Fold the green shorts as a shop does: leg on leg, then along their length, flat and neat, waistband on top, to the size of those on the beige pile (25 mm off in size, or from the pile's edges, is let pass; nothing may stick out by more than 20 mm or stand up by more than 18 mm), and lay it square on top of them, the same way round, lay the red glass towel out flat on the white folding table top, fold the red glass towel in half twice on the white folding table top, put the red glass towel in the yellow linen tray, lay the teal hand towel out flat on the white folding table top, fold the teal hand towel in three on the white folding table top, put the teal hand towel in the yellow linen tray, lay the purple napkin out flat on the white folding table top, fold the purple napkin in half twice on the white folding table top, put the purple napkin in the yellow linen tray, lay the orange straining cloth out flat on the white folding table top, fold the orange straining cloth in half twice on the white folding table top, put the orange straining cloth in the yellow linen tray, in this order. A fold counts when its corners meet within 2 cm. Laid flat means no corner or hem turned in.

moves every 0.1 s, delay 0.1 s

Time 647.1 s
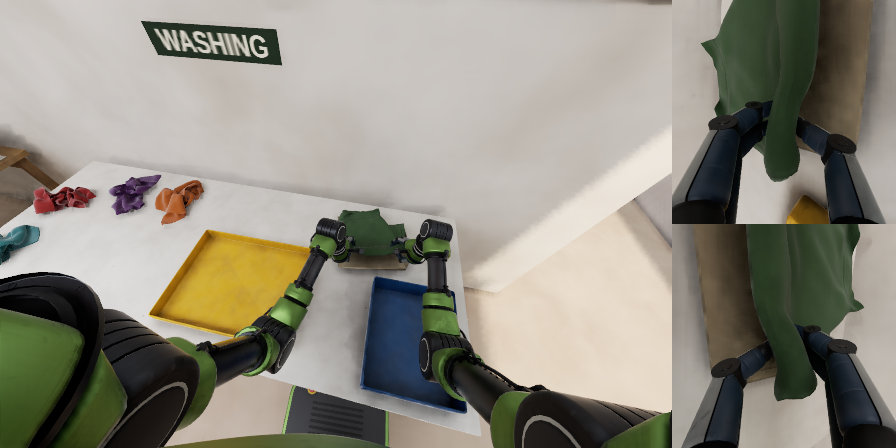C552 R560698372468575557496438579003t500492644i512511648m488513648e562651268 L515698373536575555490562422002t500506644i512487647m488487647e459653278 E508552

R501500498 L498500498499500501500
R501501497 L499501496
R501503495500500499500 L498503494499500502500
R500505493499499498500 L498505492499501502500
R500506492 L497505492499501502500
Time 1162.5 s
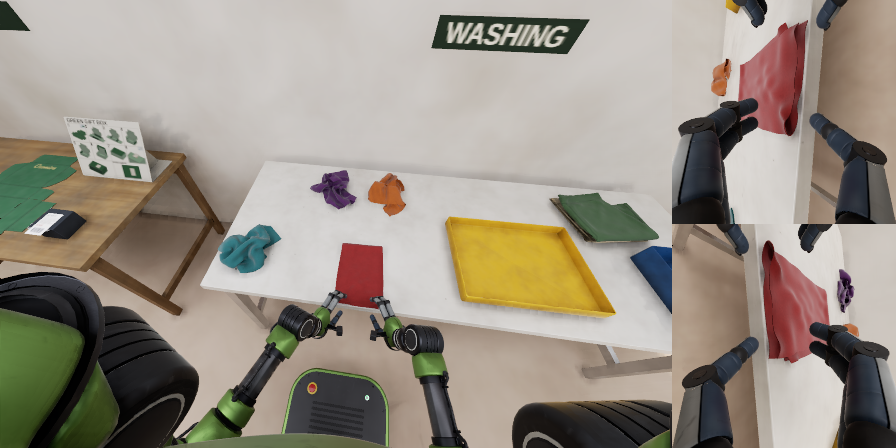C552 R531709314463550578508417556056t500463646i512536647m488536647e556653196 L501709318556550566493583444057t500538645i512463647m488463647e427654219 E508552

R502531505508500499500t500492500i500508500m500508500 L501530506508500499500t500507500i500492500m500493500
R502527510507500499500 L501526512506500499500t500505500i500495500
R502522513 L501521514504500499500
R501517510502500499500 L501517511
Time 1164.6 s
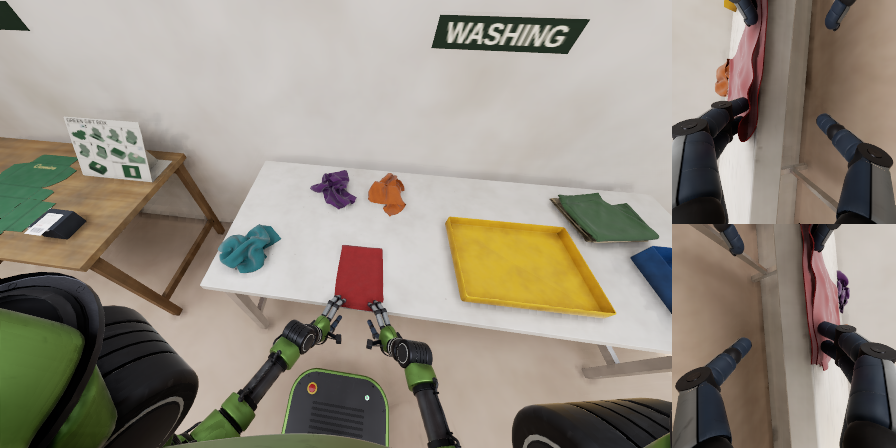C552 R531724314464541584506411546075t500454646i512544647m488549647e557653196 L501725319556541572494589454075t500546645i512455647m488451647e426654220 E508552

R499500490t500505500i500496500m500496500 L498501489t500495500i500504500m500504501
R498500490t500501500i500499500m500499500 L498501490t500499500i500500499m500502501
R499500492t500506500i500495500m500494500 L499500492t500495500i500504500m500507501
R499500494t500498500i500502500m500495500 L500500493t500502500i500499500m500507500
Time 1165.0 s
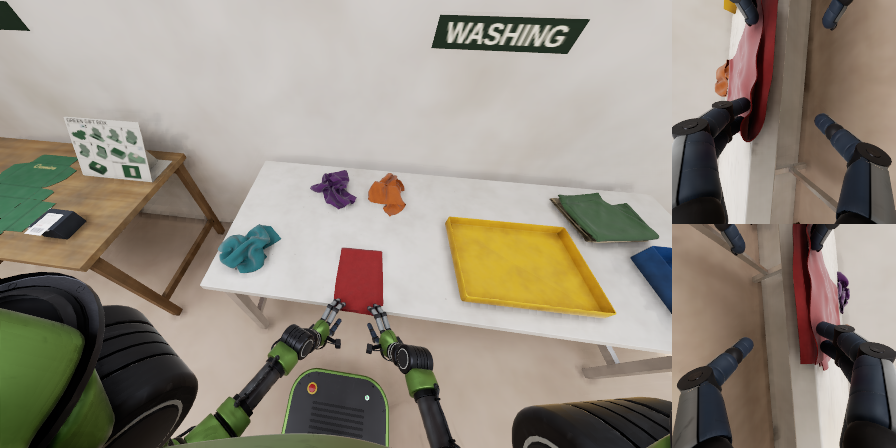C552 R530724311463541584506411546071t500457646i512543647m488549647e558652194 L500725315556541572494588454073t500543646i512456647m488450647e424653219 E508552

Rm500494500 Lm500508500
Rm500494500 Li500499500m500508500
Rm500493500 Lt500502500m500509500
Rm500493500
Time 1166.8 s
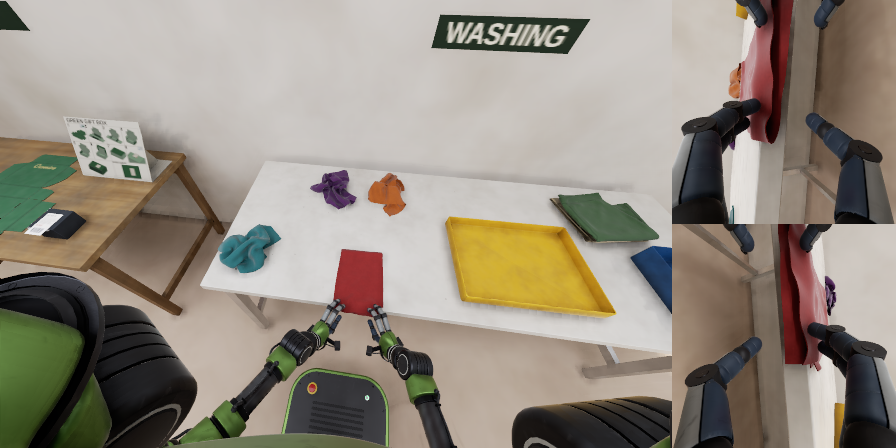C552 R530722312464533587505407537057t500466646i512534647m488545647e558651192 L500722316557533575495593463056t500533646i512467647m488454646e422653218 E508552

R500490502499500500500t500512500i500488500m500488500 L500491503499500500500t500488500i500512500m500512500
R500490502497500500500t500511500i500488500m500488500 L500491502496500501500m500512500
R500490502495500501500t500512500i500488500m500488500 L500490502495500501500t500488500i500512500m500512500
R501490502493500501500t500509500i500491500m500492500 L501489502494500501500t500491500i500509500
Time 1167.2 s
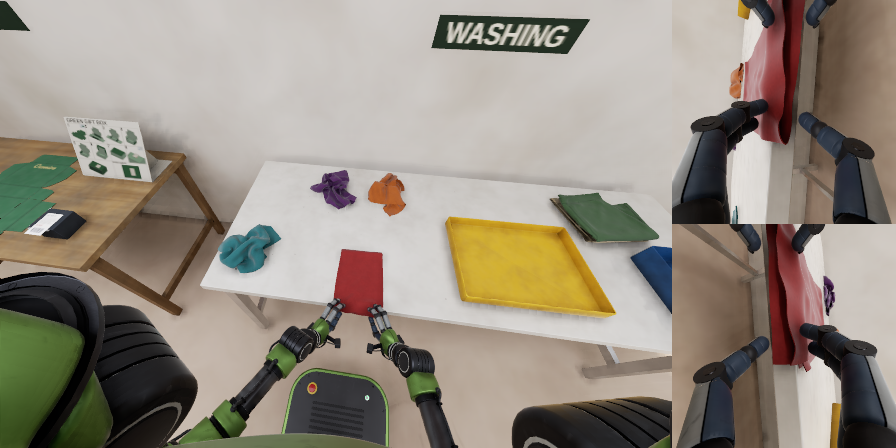C552 R531719313464534587505408539035t500476645i512524647m488533647e558651192 L500719317557536574494592461035t500524646i512476647m488466646e422652217 E508552

R501491502493500501500t500504500i500495500m500495500 L501491502494500501500t500495500i500505500m500505500
R500493502494500501500t500505500i500495500m500495500 L501492502494500501500t500495500i500505500m500505500
R500496501t500505500i500495500m500495500 Lt500495500i500505500m500505500
R500497501i500495500m500495500 L500497501t500495500i500505500m500505500
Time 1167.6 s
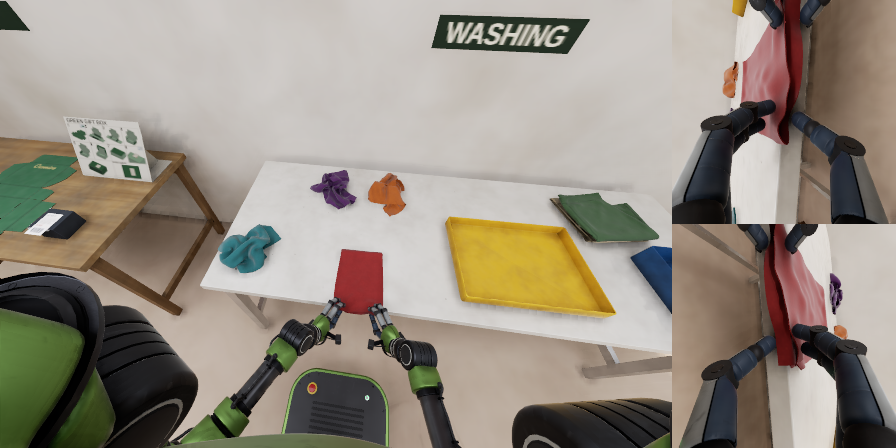C552 R531716313463541584506411546021t500483645i512517647m488525647e557651193 L501716318556541572493589454021t500516646i512483647m488473646e424653217 E508552

Rt500505500i500495500m500495500 Lt500495500i500506500m500505500
Rt500505500i500494500m500495500 Lt500494499i500507499m500505500
Rt500505500i500495500m500495500 Lt500493499i500508499m500505500
Rt500505500i500494500m500495500 Lt500498499i500504498m500505500
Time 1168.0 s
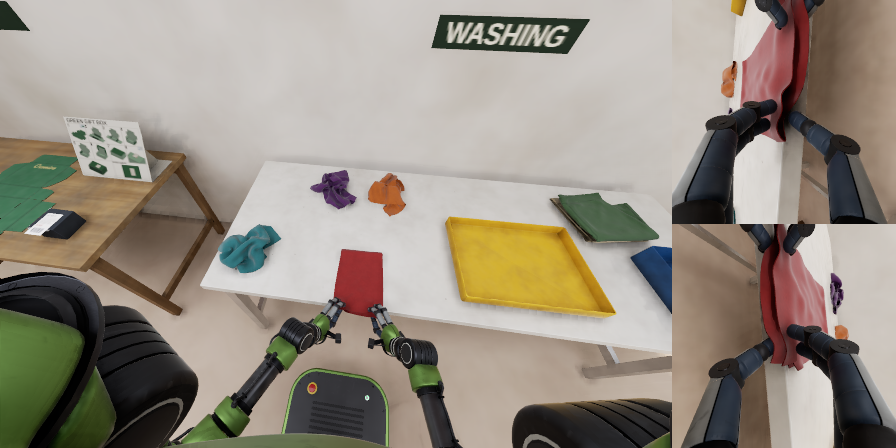C552 R531716314463541583507412546009t500489645i512511647m488520647e557651193 L501716318556542571493588453012t500512646i512486648m488478646e424653217 E508552

Rt500505500i500494500m500495500 Lm500505500
Rt500505500i500494500m500495500 Lm500505500
R500501500t500506500i500493499m500494500 L501501501m500505500
Rt500507499i500492498 Lm500505500
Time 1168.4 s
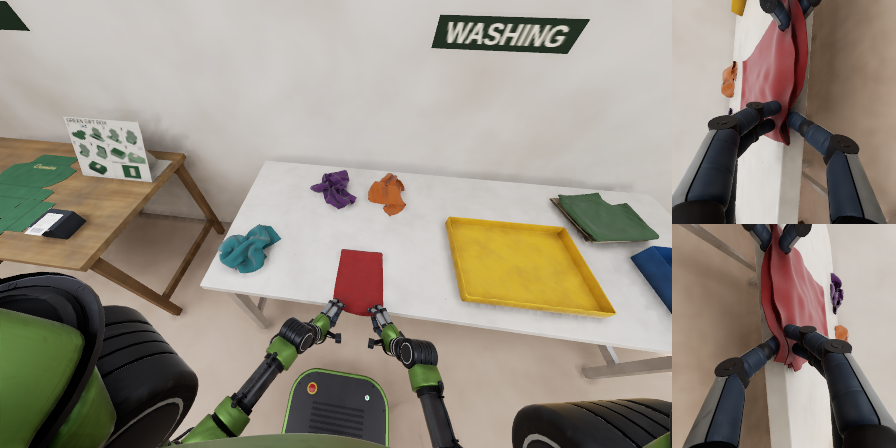C552 R531716314463541583507412546002t500492647i512508648m488516647e557651193 L501716318556542571493588453008t500511645i512488646m488484646e424653217 E508552

Rt500502498i500496498m500493499 Lm500505500
Rt500502498m500492499 Lm500505500
Rm500492499 Lm500505500
R500500500m500492499 Lm500505500
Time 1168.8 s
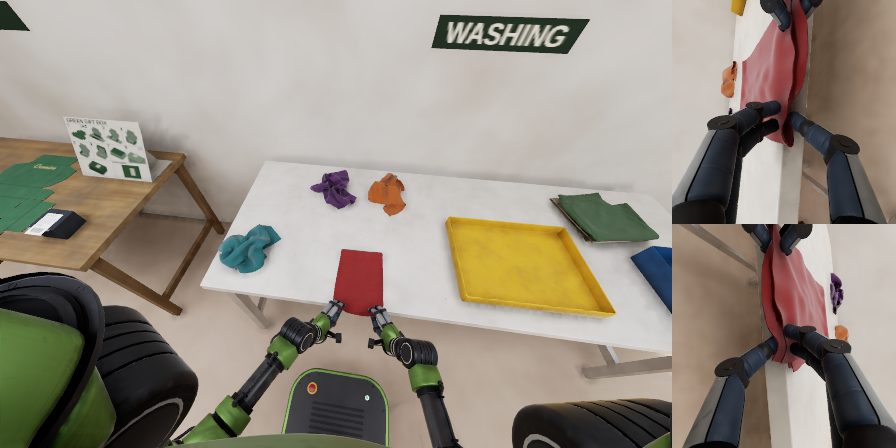C552 R531716314463541584507412546002t500491647i512508648m488513648e557651193 L501716318556542571493588453006t500512645i512488646m488489647e424653218 E508552

Rt500505498i500495498m500495498 Lm500506499
Rt500510495i500491496m500492496 Lm500507499
Rt500515493i500488495m500488495 Lm500507499
Rt500517492i500486494m500487494 Lt500498499i500501499m500504498
Lt500493497i500505498m500507496
Lt500488495i500509497m500511495
Lt500489495m500512495
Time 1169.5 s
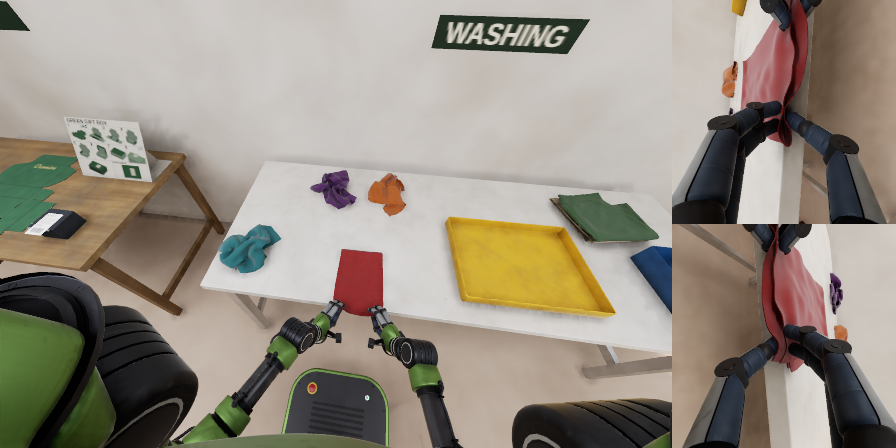C552 R531716314463541584507411546000t500492646i512507648m488512647e557651193 L501716318556542571493588454001t500509644i512490645m488491647e424653218 E508552

hold
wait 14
R500495502 L500495500499500500500
R501489505499500499500 L500489502
R501481510 L501481508
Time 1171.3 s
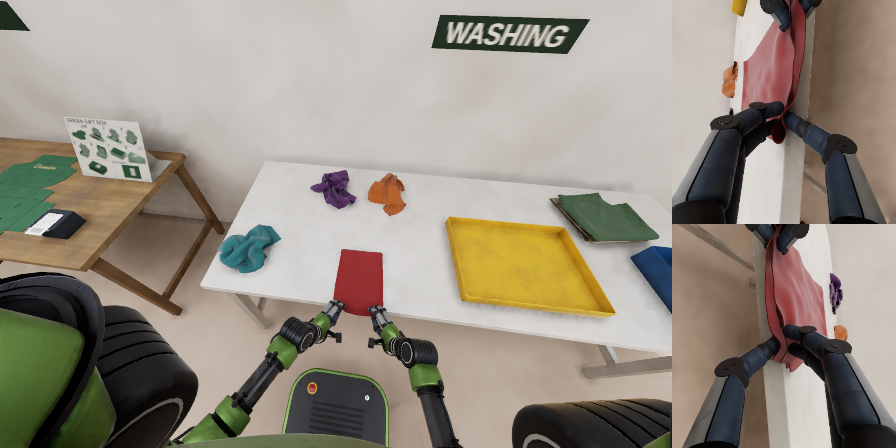C552 R531715314463541584507412546000t500492646i512507648m488511647e557651193 L501715318556542571493588453000t500507643i512492645m488492647e424653218 E508552

R502475515 L502476513
R503473520 L502474518500500499500
R503474521501500500500t500512495i500489496m500490497 L502474521i500506498
R503475522t500509497i500492497m500493498 L503474522501500499500
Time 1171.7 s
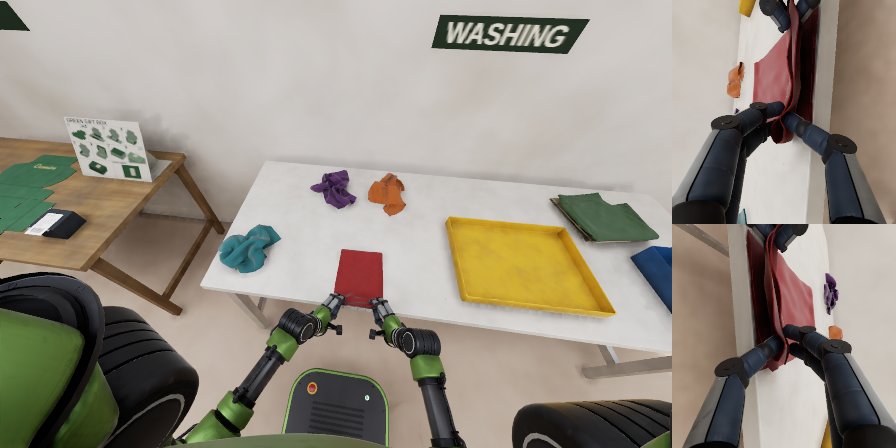C552 R532707319464542583506412547000t500492646i512507648m488511647e556652196 L501707323557542571494588453000t500506643i512492645m488493647e426654218 E508552

R504475523502500500500 L504475523502500500500
R504475523t500509496m500493497 L505476523
R504476523 L505477524502499500500t500492497
R504477523501500500500 L505477524
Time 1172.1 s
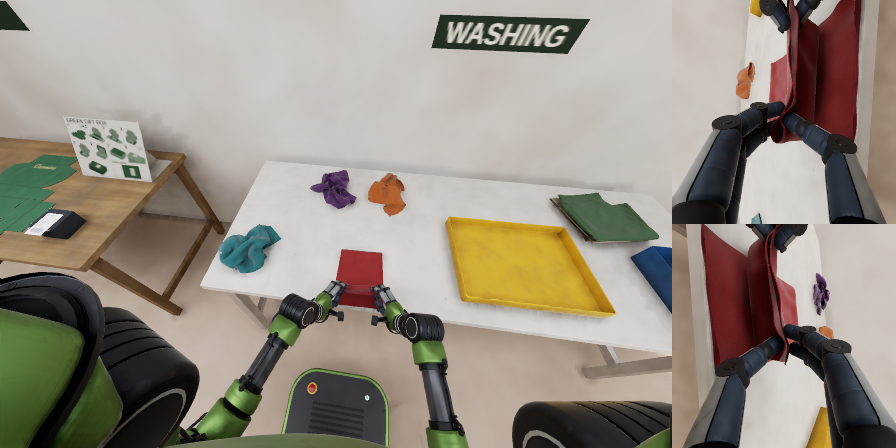C552 R533698327463540584506411545000t500492647i512508648m488511648e555655201 L503698331557541572494589454000t500506643i512493645m488493647e431656222 E508552

R504477524502500500500 L504477524502500500500
R504477524 L504477524502500500500m500511495
R504477524502500500500 L504477523502500500500
R504476524503500499500 L504477523503500499500
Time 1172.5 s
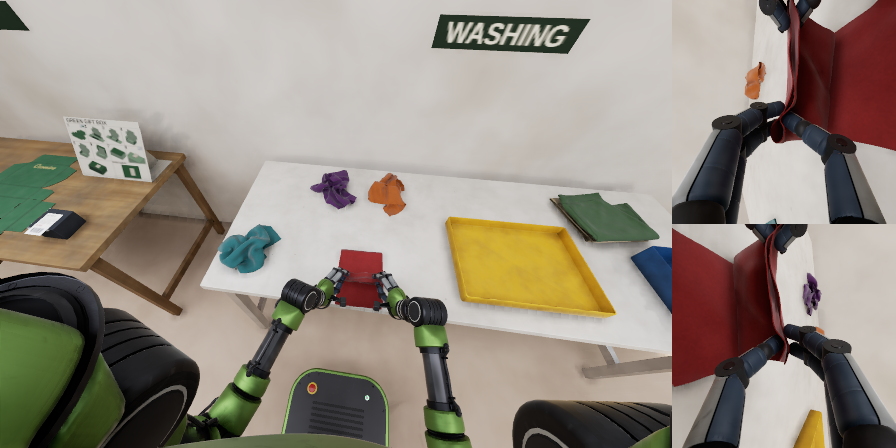C552 R534690336463539585506410544000t500492647i512508648m488511647e554657209 L504690339556539573494590456000t500506643i512493645m488493647e435658228 E508552

R504476523503500499500 L503477523
R504476523503500499500 L503477523503500499500
R504477523502500500500 L504476524
R504477524503500500500 L504477524503500500500
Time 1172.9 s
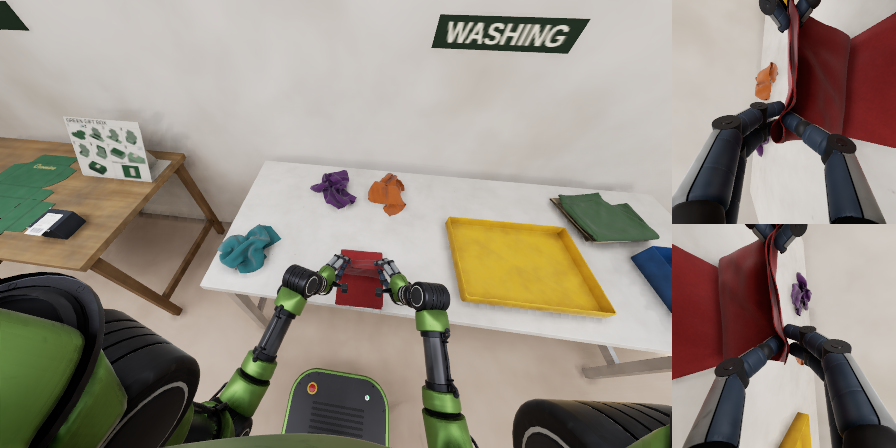C552 R535682344464536586505409541000t500492647i512508648m488511647e554659217 L505682348557536574495591459000t500506643i512493645m488493647e439660235 E508552

R504478525503500500500 L504478525
R504480526503500500500 L504479525503500500500
R504481527503500499500 L504480526503500499500
R504481527503500499500 L504481527503500499500
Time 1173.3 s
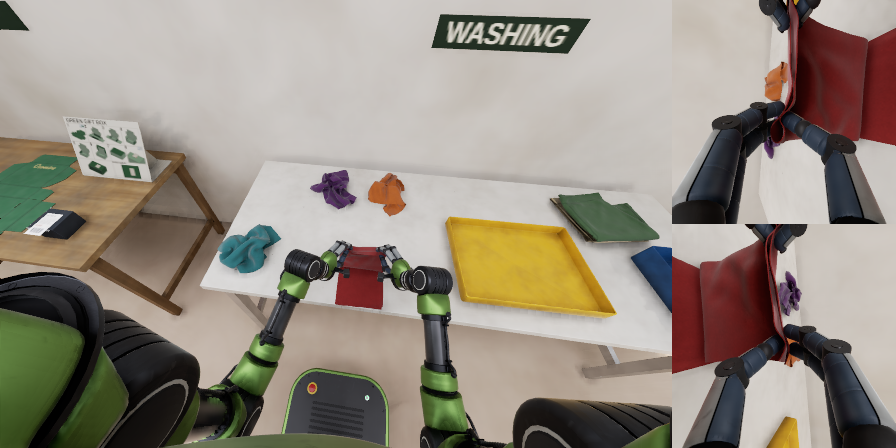C552 R537675353464534587505408538000t500492647i512508648m488511647e554661226 L507675357557534575495592462000t500506643i512493645m488493647e443661243 E508552

R504482526503500499500 L504482528503500500500
R504482527503500500500 L505483528503500500500
R505483528503500500500 L505483528503499500500
R505485529503500500500 L505485528503499499500
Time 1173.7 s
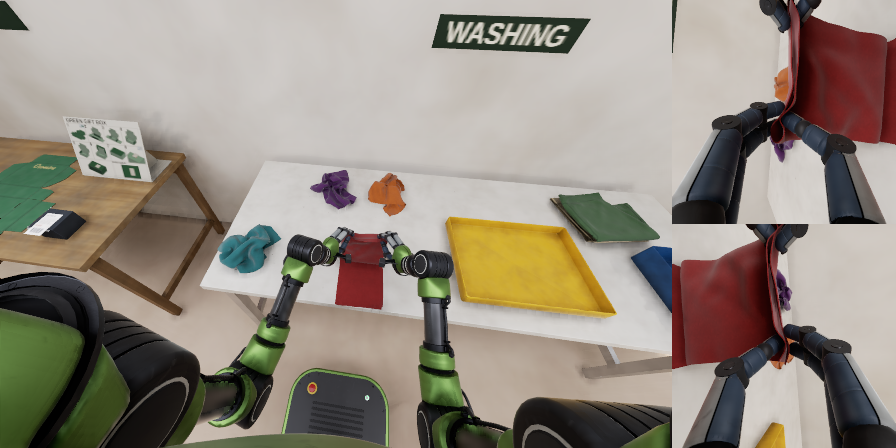C552 R538668363464531588504406535000t500492646i512508648m488511647e555661236 L508669367557531576495594465000t500506643i512493645m488493647e447661252 E508552

R505488530503500499500 L505488530503500499500
R505493530 L505492531503500500500
R505496531502501500500 L505496532
R505501532 L505501532
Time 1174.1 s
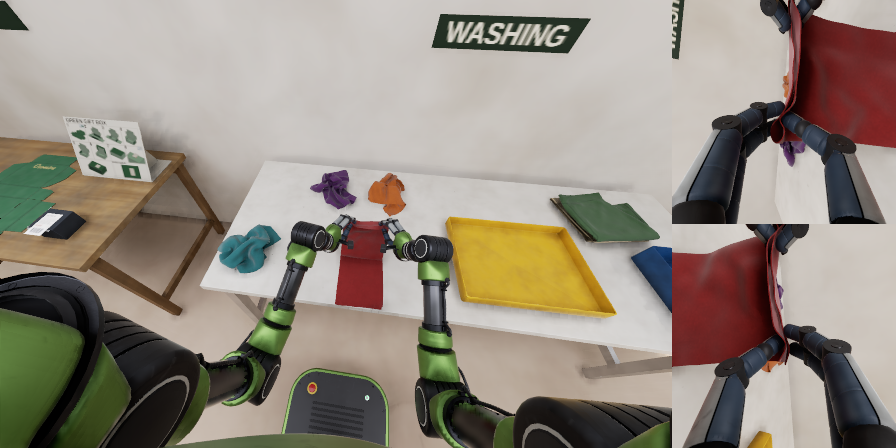C552 R540665374464529589504405532000t500492646i512508648m488511647e555660247 L510665378557529577496595468000t500506643i512493645m488493647e450660262 E508552

R505504531501500500500 L504504531501500500500
R505506526 L503505525
R504505519 L502505519
R502503510 L501503510
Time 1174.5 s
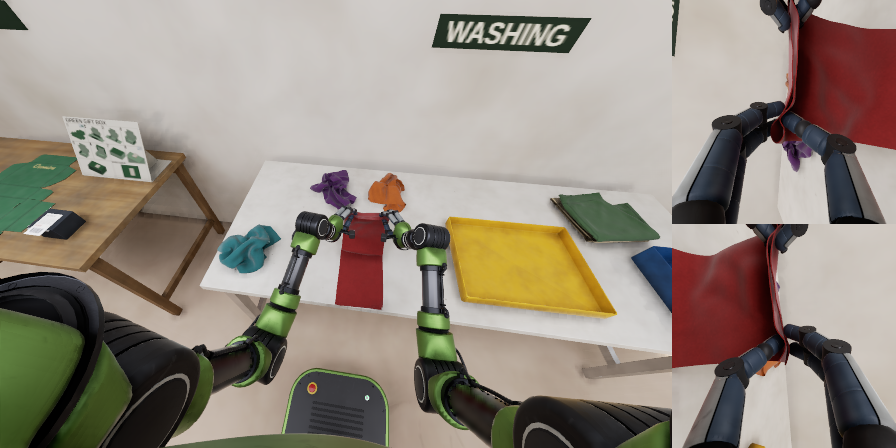C552 R541667384464528589504405531000t500492646i512508648m488511648e556658256 L511666388557528577496595469000t500506643i512493645m488493647e453658270 E508552

hold
hold
L500499499
hold
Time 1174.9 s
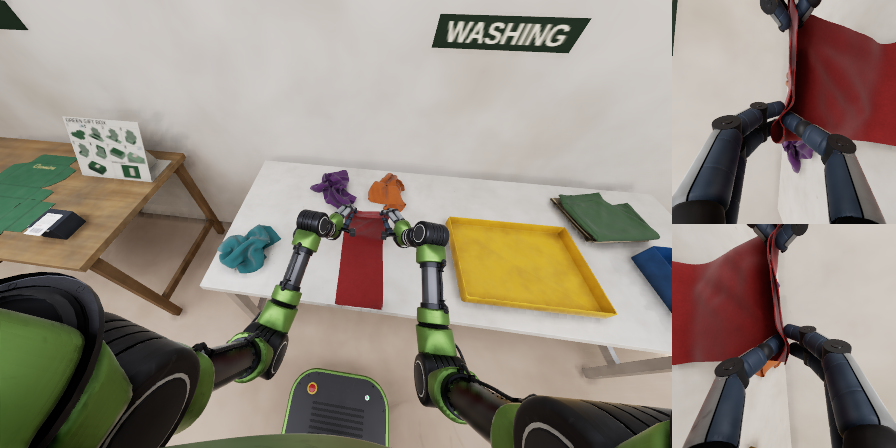C552 R542667386464528589504405531000t500492646i512508648m488511648e556658258 L512667390557528577496595469000t500506643i512493645m488493647e453657273 E508552

hold
hold
hold
R499498498 L499499498
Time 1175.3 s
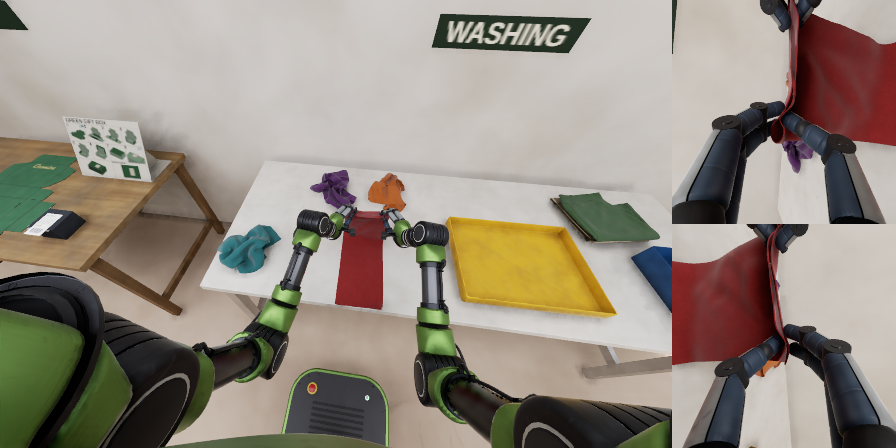C552 R542667386464528589504405531000t500492646i512508648m488511648e556658259 L512667390557528577496595469000t500506643i512493645m488493647e454657273 E508552

hold
hold
hold
L500499499
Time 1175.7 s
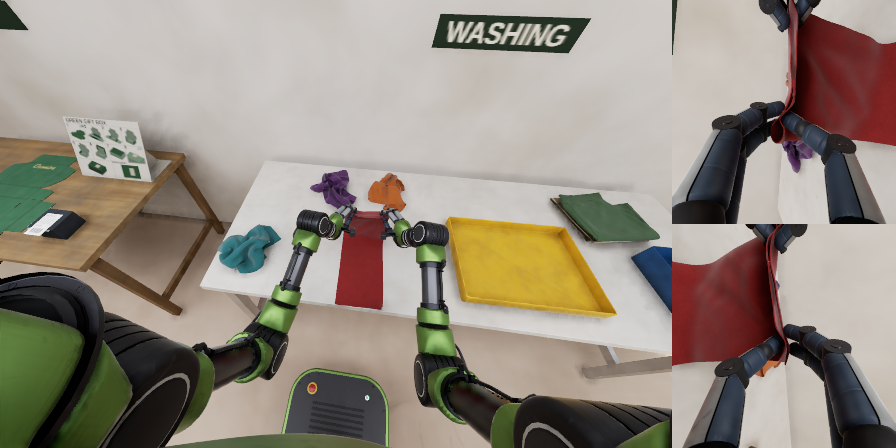C552 R542667386464528589504405531000t500492646i512508648m488511648e556658258 L512667390557528577496595469000t500506643i512493645m488493647e453657273 E508552

hold
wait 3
R500500494 L499499494
R499500488499500500500 L498499488499500500500
R498501480 L497500480498500500500
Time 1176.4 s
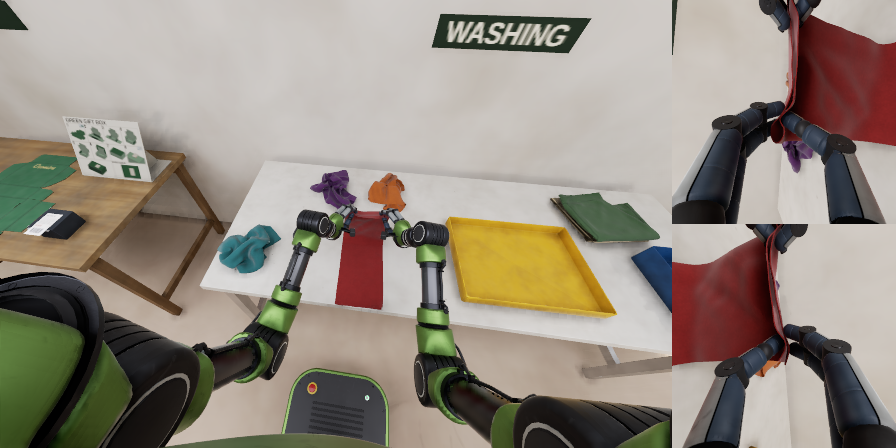C552 R542667386464528589504405531000t500492646i512508648m488511648e556658258 L512667390557528577496595469000t500506643i512493645m488493647e453657272 E508552

R497501474498500500500 L497501474498500500500
R497503471498500501500 L496503470498500500500
R497505470497500501500 L496504469497500500500
R497508471497500501500 L496508471497500500500
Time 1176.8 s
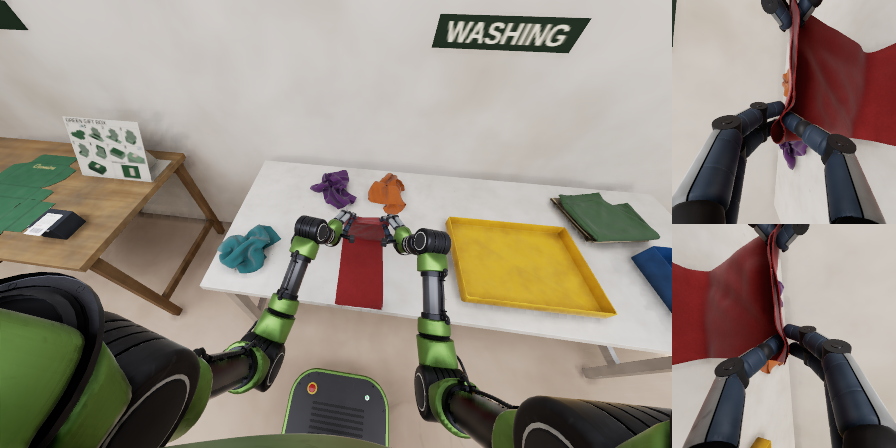C552 R541668378464529589504406533000t500492646i512508648m488511648e556659252 L511668382557530577496594467000t500506643i512493645m488493647e452659266 E508552

R496511473497500500500 L496512473497501500500
R496515475497500500500 L496516475496501500500
R496518476497500500500 L497517476496500500500
R497519477497500501500 L497519477497500501500
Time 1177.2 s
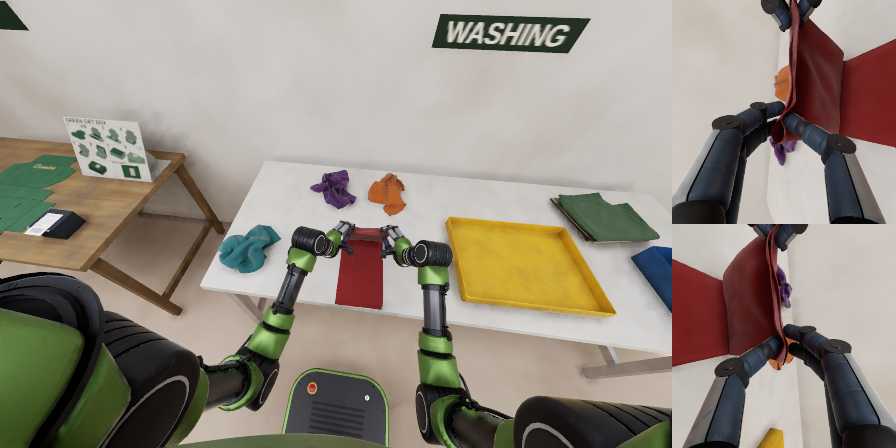C552 R540672369464533587505407537000t500492646i512508648m488511647e555660243 L509672372557533575495593463000t500506643i512493645m488493647e449660259 E508552

R497520478496500501500 L497521478497500501500
R497521478496500501500 L497521479497500500500
R496521479497500500500 L497521478497500500500
R496521479497500500500 L497521477497500500500
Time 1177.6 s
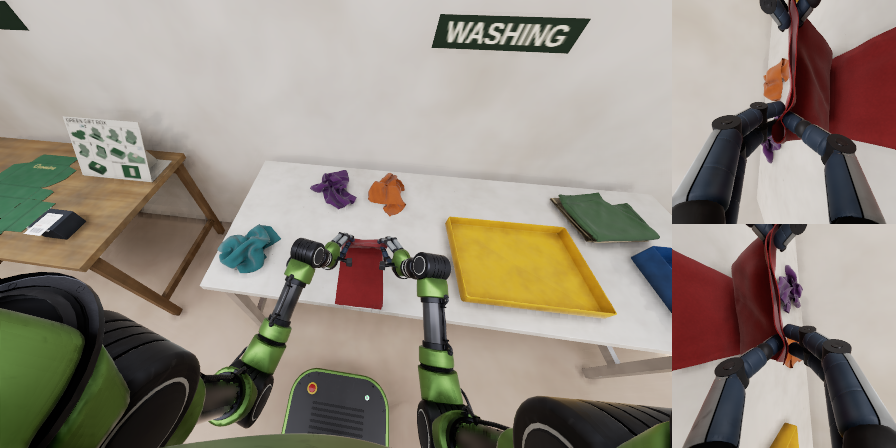C552 R539679361464536586506409541000t500492646i512508648m488511647e555661236 L509679365557536574495591459000t500506643i512493645m488493647e447661252 E508552

R497520478497500500500 L496520477497500501500
R497519478496500501500 L496519477496500501500
R497519478496500501500 L497518477
R497519478 L497519477496500500500
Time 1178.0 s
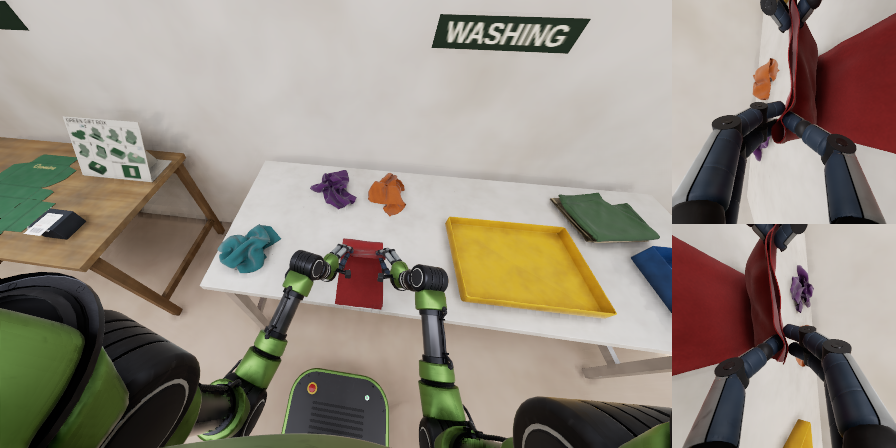C552 R538686354464539584506411544000t500492646i512508648m488511647e554661229 L508686357556540572494589456000t500506643i512493645m488493647e444661245 E508552

R497519477497500500500 L497519477497500500500
R497519477497500500500 L497519478496500500500
R496519477496500500500 L497519477497501501500
R497520476496500500500 L496519477497501501500
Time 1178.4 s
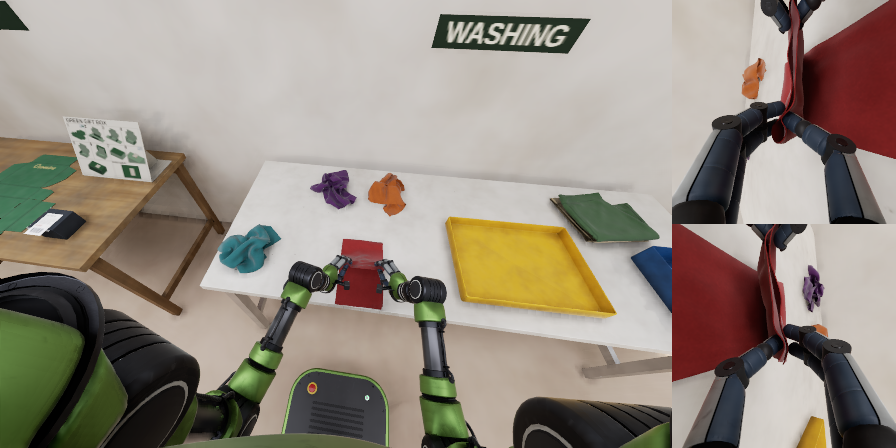C552 R537693346463542583506412548000t500492646i512508648m488511647e554660222 L507693349556543571494587452000t500506643i512493645m488493647e441660239 E508552

R497519477497500501500 L496520477497500501500
R497519476497500501500 L497519477496500500500
R497518476497500501500 L497519475496500500500
R497518476497500500500 L497518475497500500500
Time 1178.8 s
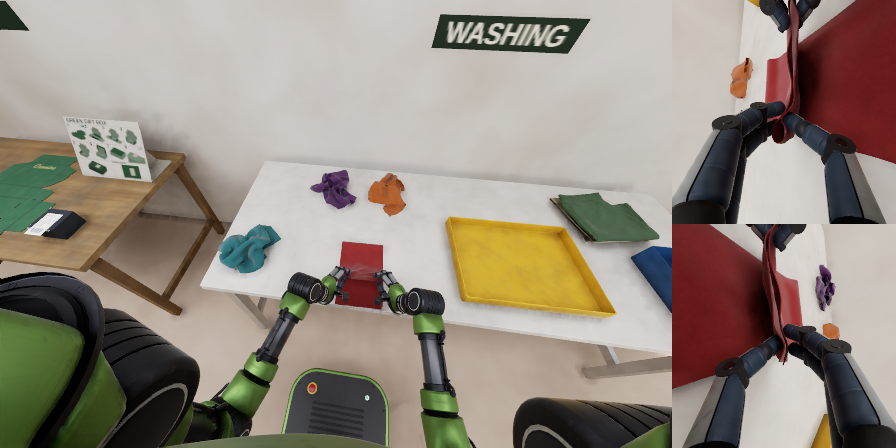C552 R536700338463546581507414551000t500492647i512508648m488511647e554659216 L506700342556546569493585448000t500506643i512493645m488493647e438660234 E508552

R497517477497500500500 L496518476497500500500
R497515480497500500500 L497515480
R498511484 L498511484498500500500
R499506490 L499506490
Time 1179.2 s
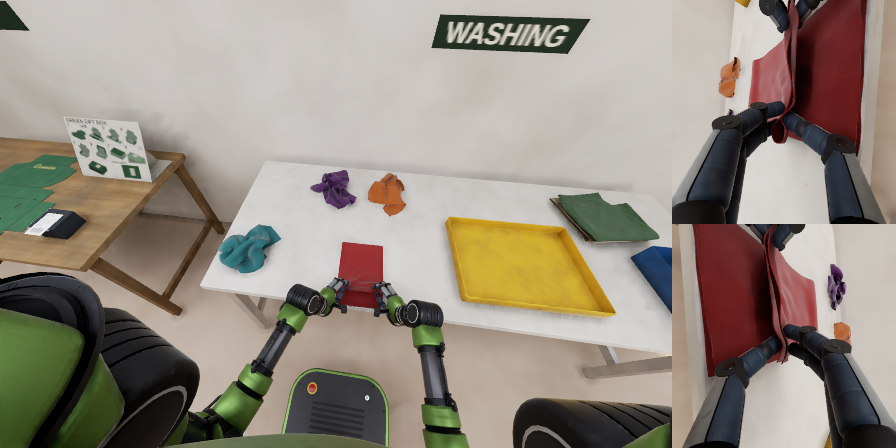C552 R535707331463548579507416555000t500492647i512508648m488511647e554658210 L505707334556549567493583445000t500506643i512493645m488493647e435658229 E508552

hold
hold
hold
R500501499 L499500499
R499502497499500500500 L499501497500500501500
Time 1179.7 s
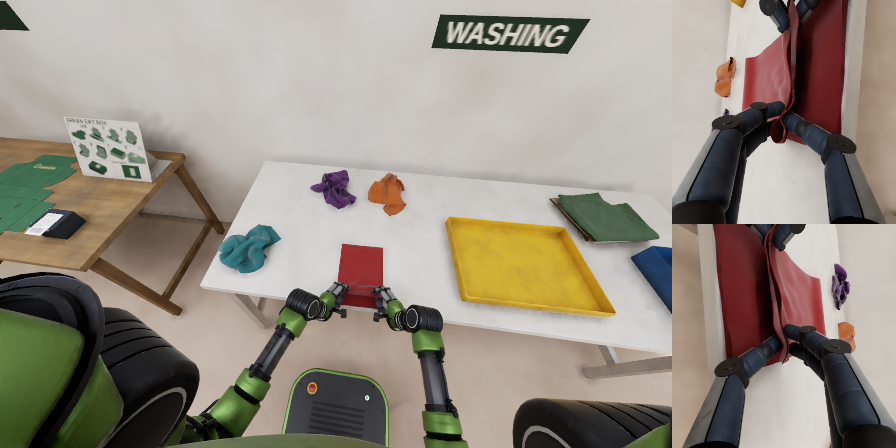C552 R535708328463549579507417555000t500492647i512508648m488511647e554657208 L504708331556549567493583444000t500506643i512493645m488493647e434658228 E508552

R499503495 L499502495499500501500
R499503494498500500500 L500503494
R500503493 L500503493498500500500
R500503493498499501500 L499503493
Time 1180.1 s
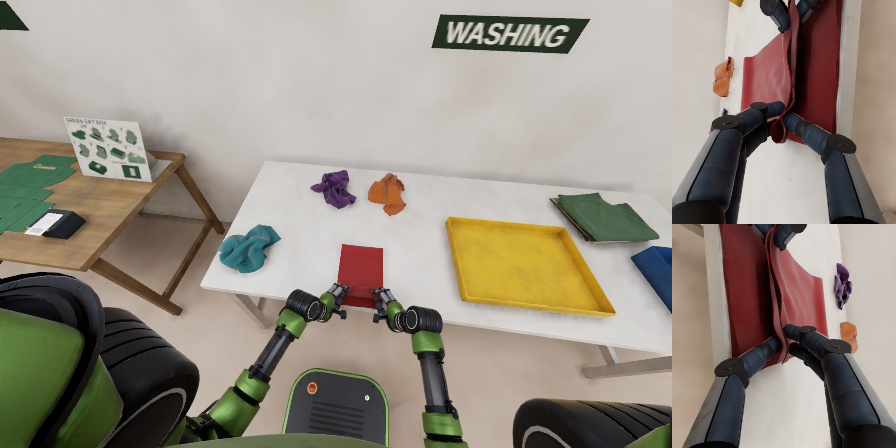C552 R535709327463550578507418556000t500492647i512508648m488511647e554657208 L504709330556550566493582444000t500506643i512493645m488493647e434658227 E508552

R500504493498499501500 L499503493498500501500
R499504493498500501500 L499503492498500501500
R499503493498500500500 L499503492498500501500
R499502493497500500500 L499503492497500501500
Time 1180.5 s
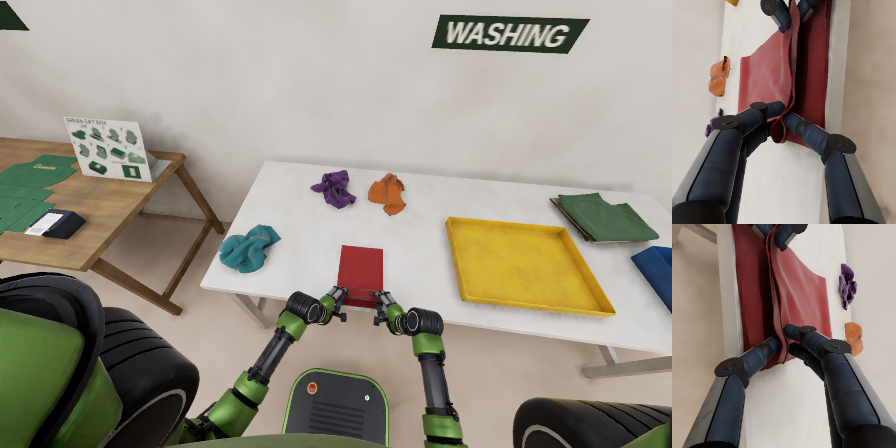C552 R535711325462552577508419558000t500492647i512508648m488511647e553657207 L504710328555552565492581442000t500506643i512493645m488493647e433658227 E508552

R499502494 L499502494
R499502495498500500500 L499501495498500500500
Lt500492496
hold
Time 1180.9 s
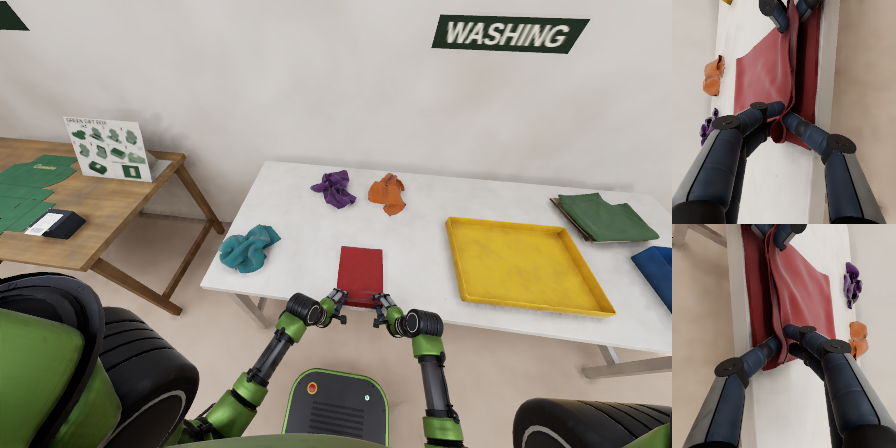C552 R534712323462554575508421560000t500492647i512508648m488511647e554657206 L504711326555554564492579440000t500506643i512493645m488493647e432657226 E508552

hold
R500498500 L499499500
R500496501t500506497i500494497m500494498 L499497501t500496498i500503498m500507497
R501494503t500496498i500504498m500502499 L500495502t500505501i500495500m500497499
R501492504t500498499i500502498m500498499 L500493503t500508502i500494501m500495500
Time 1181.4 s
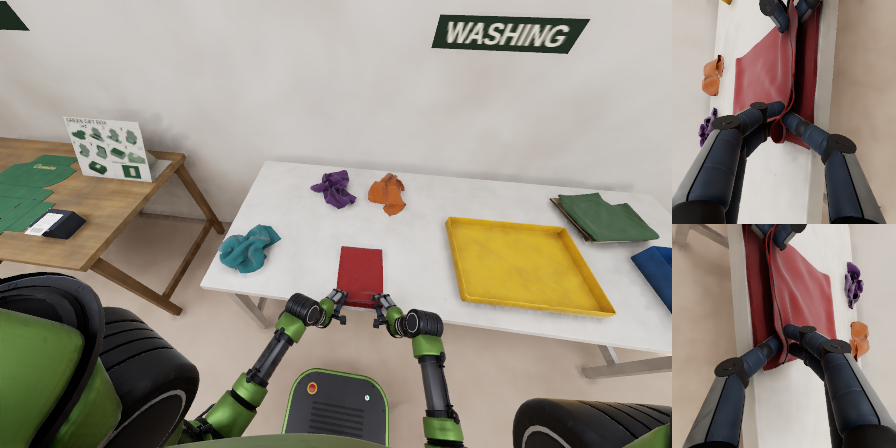C552 R534711323462554575508421561000t500492647i512507648m488511647e554657206 L504711326555554563492579439000t500506643i512493645m488493647e433657226 E508552

R501491505t500489499i500511499m500508499 L500492504t500517502i500485501m500485500
R500491505t500494500i500505500m500503500 L500491505t500509502i500494502m500492501
R500492504t500488500i500512500m500511500 L500493504t500512501i500489501m500488500
R500494503t500488500i500512500m500512500 L500495503t500508500i500492500m500491500
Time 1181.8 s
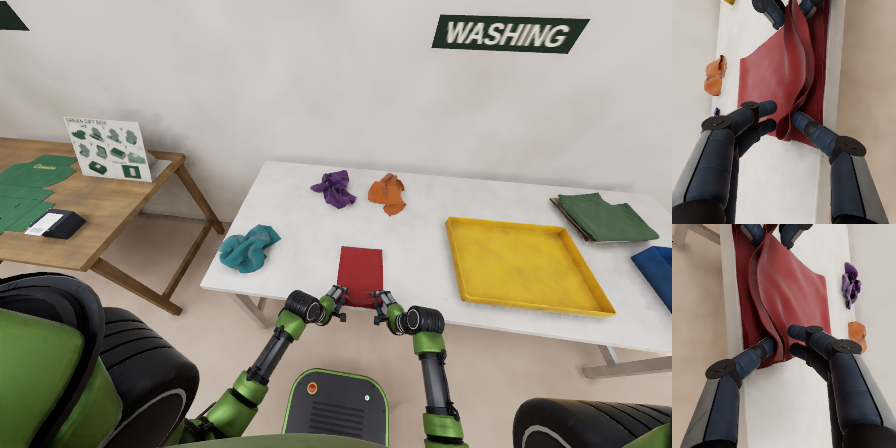C552 R534709324462554575508421561013t500484645i512514646m488515646e554657207 L504709327555554563492579439019t500519645i512482646m488483647e433658227 E508552

Rt500490500 L500497501
R500498500
Li500498500
hold
